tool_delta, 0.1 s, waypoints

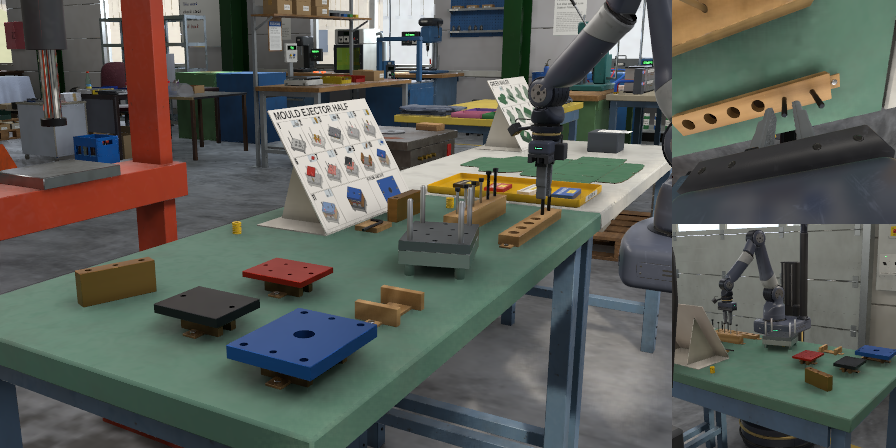R 466 329 1651, 0 100 0, 52 0 85, 26. Base. Camera 1252, 0 23 97, 100 1 0

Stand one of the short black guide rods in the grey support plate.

R500500499499501499474 B500499500
